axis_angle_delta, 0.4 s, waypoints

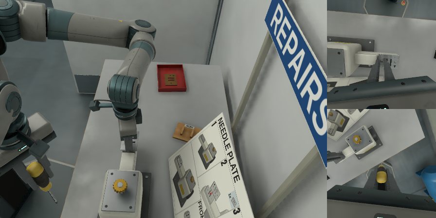R 397 -139 291, 0 0 -100, -42 -91 0, 29. L 510 109 125, -1 0 -100, -45 89 1, 15. Base. Camera 724 -343 870, -15 64 -75, 96 27 4

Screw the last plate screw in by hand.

right position: 0.0 0.0 0.0; rotation: -1.00 -0.08 0.03 0.1; gripper: 0.0
left position: 0.0 0.0 -0.1; rotation: 0.00 0.00 1.00 53.0
base: 0.0 0.0 0.0
